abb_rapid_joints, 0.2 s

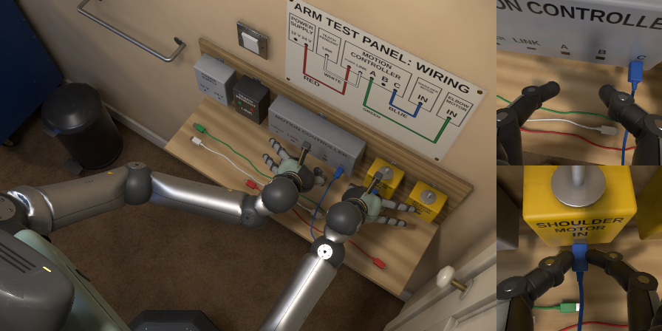R joints 26 1 -10 84 -6 -67 96, 752 -154 136, 67 7 -73, 17 -98 6, 9, tips 0 -13 143, 23 104 128, 0 13 146, -23 100 132. L joints 47 4 -68 81 47 -92 120, 681 9 174, 65 23 -73, 27 -96 -5, 38, tips 0 29 145, 23 -102 129, 0 -27 147, -23 -102 129. Torso joints 821. Base. Camera 227 -324 1395, 26 33 -91, 71 -70 -5
T_ROB_R: MoveAbsJ [26.0,1.0,-9.9,84.1,-5.6,-66.7,95.5], vmax, fine, tool0;
T_ROB_R: g_MoveTo 9.1;
T_ROB_R: Set_thumb [0.0,-13.5,143.4];
T_ROB_R: Set_index [23.0,103.6,128.2];
T_ROB_R: Set_middle [0.0,13.3,145.7];
T_ROB_R: Set_ring [-23.0,99.8,131.6];
T_ROB_L: MoveAbsJ [47.0,3.8,-68.0,80.8,47.0,-91.8,119.9], vmax, fine, tool0;
T_ROB_L: g_MoveTo 38.3;
T_ROB_L: Set_thumb [0.0,28.9,145.1];
T_ROB_L: Set_index [23.0,-102.5,129.3];
T_ROB_L: Set_middle [0.0,-27.1,147.0];
T_ROB_L: Set_ring [-23.0,-102.4,129.3];
Set_torso [821.5];
Set_base [0.0,0.0,0.0];

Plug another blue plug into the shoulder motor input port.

T_ROB_R: MoveAbsJ [27.1,0.9,-9.9,82.1,-5.5,-65.7,95.4], vmax, fine, tool0;
T_ROB_R: g_MoveTo 0.6;
T_ROB_R: Set_thumb [0.0,11.4,129.4];
T_ROB_R: Set_index [23.0,103.9,128.0];
T_ROB_R: Set_middle [0.0,-26.1,120.6];
T_ROB_R: Set_ring [-23.0,103.8,127.0];
T_ROB_L: MoveAbsJ [46.8,3.7,-67.7,80.4,46.8,-91.5,119.8], vmax, fine, tool0;
T_ROB_L: g_MoveTo 37.9;
T_ROB_L: Set_thumb [0.0,29.7,144.4];
T_ROB_L: Set_index [23.0,-102.4,129.4];
T_ROB_L: Set_middle [0.0,-27.0,147.1];
T_ROB_L: Set_ring [-23.0,-102.8,129.6];
Set_base [0.2,0.0,0.0];
